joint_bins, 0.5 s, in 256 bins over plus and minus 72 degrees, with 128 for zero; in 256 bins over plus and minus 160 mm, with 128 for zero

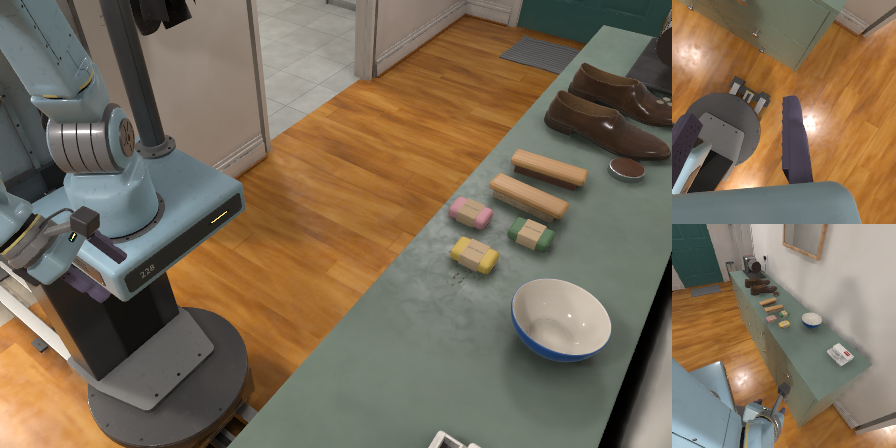R joints 51 10 -5 142 50 51 13, 331 -187 1016, 55 29 -79, 64 -75 17, 72. Torso joints 530. Base. Camera 843 -361 1555, -43 59 -69, 80 59 0

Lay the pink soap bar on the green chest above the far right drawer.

128 128 128 128 128 128 128 255 128 151 128 128
